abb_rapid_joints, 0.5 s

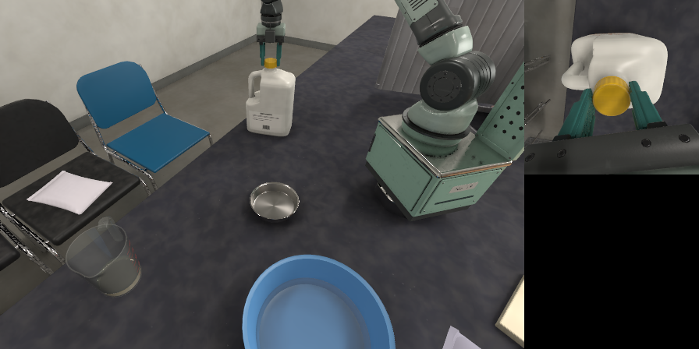R joints 68 44 23 76 -18 64 -113, 331 -499 284, -1 1 -100, -94 34 1, 47. Camera 593 459 651, -17 -71 -69, -97 23 0
MoveAbsJ [68.2,43.9,23.2,76.0,-18.0,64.3,-113.3], vmax, fine, tool0;
g_MoveTo 46.6;

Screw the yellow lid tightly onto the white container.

MoveAbsJ [68.8,43.8,23.1,76.9,-18.1,62.9,-113.6], vmax, fine, tool0;
g_MoveTo 36.7;
